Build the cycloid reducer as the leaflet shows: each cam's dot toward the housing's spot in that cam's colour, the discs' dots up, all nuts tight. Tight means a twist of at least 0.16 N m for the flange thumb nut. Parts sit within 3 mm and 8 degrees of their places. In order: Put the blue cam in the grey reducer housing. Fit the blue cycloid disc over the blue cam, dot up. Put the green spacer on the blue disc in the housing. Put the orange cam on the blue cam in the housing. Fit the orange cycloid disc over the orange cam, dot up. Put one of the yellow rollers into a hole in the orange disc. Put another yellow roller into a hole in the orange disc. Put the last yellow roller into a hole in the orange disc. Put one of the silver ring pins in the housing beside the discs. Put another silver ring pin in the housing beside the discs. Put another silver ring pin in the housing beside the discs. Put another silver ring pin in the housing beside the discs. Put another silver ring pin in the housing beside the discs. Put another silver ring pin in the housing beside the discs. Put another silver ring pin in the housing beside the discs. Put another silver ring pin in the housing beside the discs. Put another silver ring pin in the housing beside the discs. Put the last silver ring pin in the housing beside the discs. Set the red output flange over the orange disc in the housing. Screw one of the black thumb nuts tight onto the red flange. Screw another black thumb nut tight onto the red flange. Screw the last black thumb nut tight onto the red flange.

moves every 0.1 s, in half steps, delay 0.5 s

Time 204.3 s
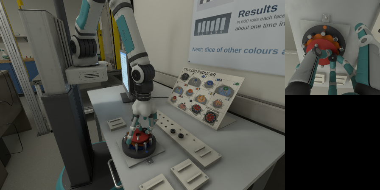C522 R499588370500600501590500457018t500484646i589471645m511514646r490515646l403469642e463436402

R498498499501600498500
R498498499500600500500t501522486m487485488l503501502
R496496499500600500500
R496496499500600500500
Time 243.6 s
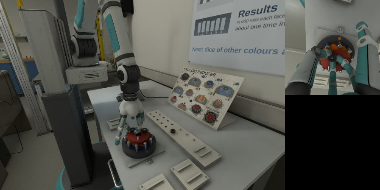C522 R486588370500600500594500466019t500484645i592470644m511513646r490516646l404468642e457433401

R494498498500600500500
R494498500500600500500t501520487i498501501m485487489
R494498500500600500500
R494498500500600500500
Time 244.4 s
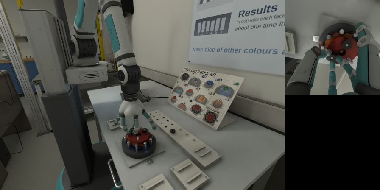C522 R486588370500600500460500408018t500483646i590471645m509513646r489515646l404468642e457433401

R497498503500600500500
R499498504500596500500t500514492m491491493r508488492
R499498504500584500500t500503499m498498499r502497499
R499498504500566500500t500499500m501500500r500499500
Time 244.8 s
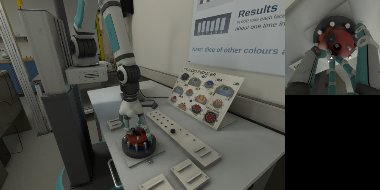C522 R486588369500600500411500454018t500483646i589471645m509513646r489514646l404468642e457433401

R499498504500534500500t500499500r499500500
R499498502500500500500t500499499m499500499r499500499
R499498502500466500500m499501499
R499498502500438500500t500497499m500503499r497503499
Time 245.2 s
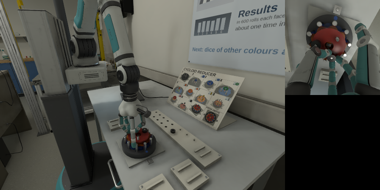C522 R486588369500600500404500527018t500483645i589471645m509513646r488515646l404468642e457433401

R499498502500416500500t500497500m501503499
R500498500500404500500t500497500r498502500
R500500500500400500500t500499501i509497495m503503501r500501501l494498496
R498500501500398500500i513495492l491497493
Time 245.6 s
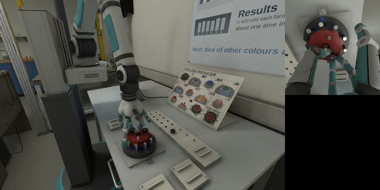C522 R486588370500600500415500553023t500480646i589471645m511514647r488516647l404468642e456433401

R498498501500400500500t500499501i515495491l488496491
R498498499500400500500i514495490r500501500l489497491
R500498500500400500500i511496491l491498493
R499498502500400500500i508497493
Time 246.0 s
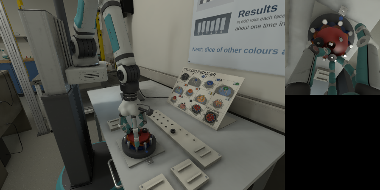C522 R486588370500600500400500496028t500477646i589471645m511517646r485518646l404468642e457433401

R499498502500400500500l497499497
R498498501500400500500
R498498499500400500500i502500499
R500500500500400500500l497499497
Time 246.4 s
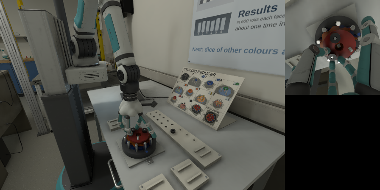C522 R486588370500600500432500427031t500477647i604466637m513519647r486519647l393465634e457433401

R500500500500400500500
R499498502500400500500
R499498502500400500500
R499498502500398500500
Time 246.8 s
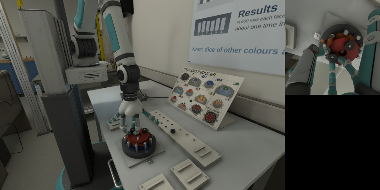C522 R486588370500600500502500400032t500476647i612463630m513519647r485520647l389464631e457432401

R498498499500398500500
R498498499500400500500
R499498502500400500500
R499498502500400500500
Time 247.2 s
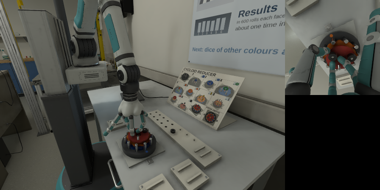C522 R486588370500600500571500429032t500476647i613464629m513519647r485520647l389464631e457433401

R499498502500400500500
R498500499498400499500
R498500499498400499500
R499498502500400500500
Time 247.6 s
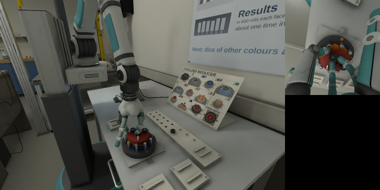C522 R486588370500600500600500499032t500476647i613464629m513519647r485520647l388464630e456433401

R499498502500400500500
R500498500500400500500
R498498499500400500500l499500499
R498498501500408500500t500504500m498497500r503497500
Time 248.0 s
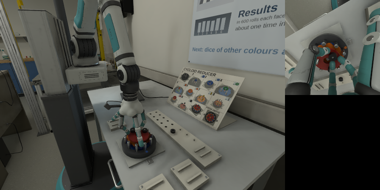C522 R486588370500600500572500569032t500476647i613464629m513519647r485520647l388464630e456432401

R499498502500422500500t500505500m497496500r503496500
R499498502500448500500t500505500m497496500r503496500l498499498
R498500501500478500500t500505500m497495500r503496500
Rt500505500m497495500r503496500
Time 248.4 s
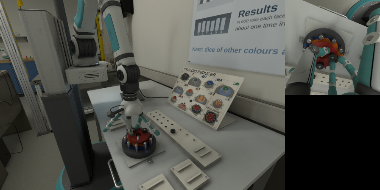C522 R486588370500600500503500600032t500476647i613464629m513519647r485520647l388464630e456432401

Rt500501499m499499499r501499499
Rt500510494i498500502m495493495r506492495l501500500
R500500500500518500500t500518488i495501504m490486490r510486490l504501503
R500498500500548500500t500524484i494502505m487482486r513482486l506502506
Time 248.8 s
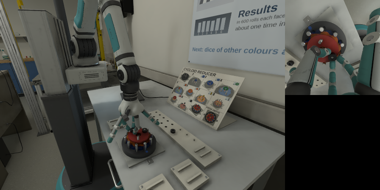C522 R486587370500600500448500585024t500481647i613464629m511516647r488517647l389464631e456432401

R500498500498574499500i494502505l506502505
R500498500498590499500i494502505l505502504
R500496500500598500500t500522486i494502505l505502503
R500496500500600500500i494502505r512483488l504501503
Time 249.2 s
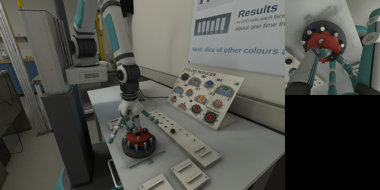C522 R486588370500600500448499585020t500482646i612464630m510514647r489515647l389464631e456432401

R500498500500600500500i494502504l504501502
R500498500500600500500i495502503l505501503
R498496499498600499500i498501501l503501502
R498496499498600499500i496501502l504501502
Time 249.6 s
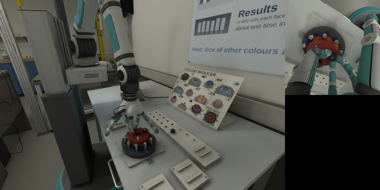C522 R486588370500600500504500600018t500483646i605466636m510513646r490515646l397467638e457433401

R500498500501600498500i495501503r511482487l503501502
R499498498501602498500
R499496498500602500500i496501502m486483487l502501501
R498496499500600500500
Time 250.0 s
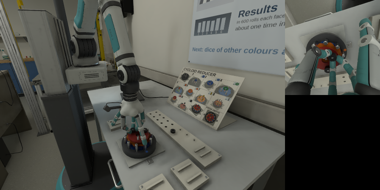C522 R486588370500600500572500569018t500484646i598468641m510513646r490515646l403468641e457433401

R499498498500600500500
R499498498500600500500i498501501r511482488l501501500
R498496499500600500500
R498496499500600500500i498501501m485483486l502501501
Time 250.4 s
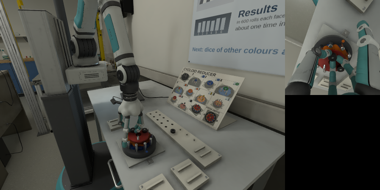C522 R486588370500600500600500498018t500484646i594469643m511514646r490515646l406469643e456433401

R498498499500600500500l503501501
R498498499500600500500
R496496499500600500500
R496498499500600500500
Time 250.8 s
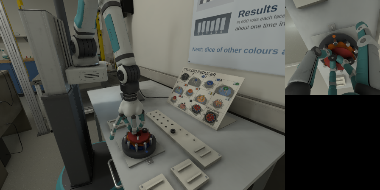C522 R486588370500600500571500429018t500484646i591470644m511513646r490515646l408470644e457433401

R496498499500602500500
R496496499500602500500
R496498499500600500500
R496498501500600500500
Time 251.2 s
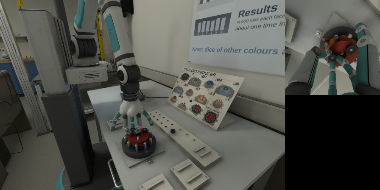C522 R486588370500600500501500400018t500483646i590471645m510514646r490514646l411471645e457433401

R498496501500600500500i499500500m487484488
R498498501500600500500
R498498501500600500500
R498498501500598500500t500517490m491487491r510487491
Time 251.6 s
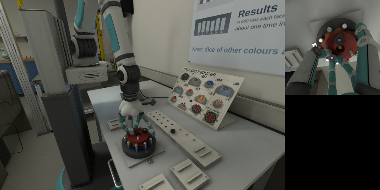C522 R486588370500600500431500428018t500483646i590471645m509513646r489514646l411472645e457433401

R498498501500588500500t500506497m497495497r504495497
R498498501500570500500t500499500m501500500r500501500
R499498502500540500500m500501500
R499498502500508500500m500501500r499500500
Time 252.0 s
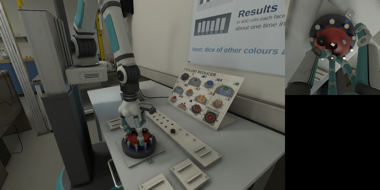C522 R486588370500600500400500496018t500483646i589471645m509514646r489514646l411472645e457433401

R500498500500474500500t500500499r499500499
R498498499500444500500t500498499m501502499r498502499
R498498501498418499500t500496499m502504499r497503499
R499498502498404499500t500496500r498503500
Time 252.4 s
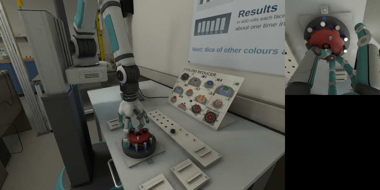C522 R486588370500600500415500553021t500481647i589471645m510514646r488515647l411472645e456433401

R499498502500400500500t500498500m501502500
R500498500500398500500t500499501i509497495m501501501l491497495
R498498499500398500500i513496492m501501501r500501501l484495491
R498498501500398500500i513496492m502500501
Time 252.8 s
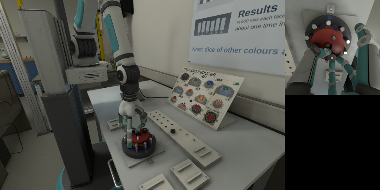C522 R486588370500600500404500528024t500480646i589471645m510516646r487516646l411472645e456433401

R499498502500398500500i512496492m501500500l488496492
R500500500500398500500t500499500i509497494m501500500r501500500l490496492
R500500500500398500500i507498495l492497493
R498498501500398500500i507498495
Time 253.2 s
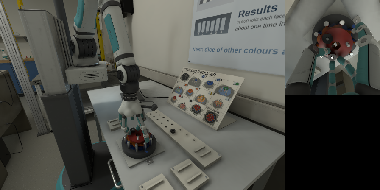C522 R486588370500600500412500453030t500477646i593470643m512519646r485519646l407470643e456433401

R498498501500398500500
R500498500500398500500i504499497
R500498500500398500500
R499498502500398500500l499500499
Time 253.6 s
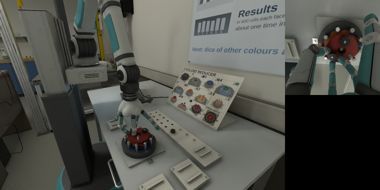C522 R486588370500600500471500404032t500476646i607465634m514519647r486519647l391465633e457433401

R499498502498398499500
R499498502498408499500t500504500m498497500r502497500
R498500501500422500500t500505500m497496500r503496500
R498500499500448500500m497496500r503496500
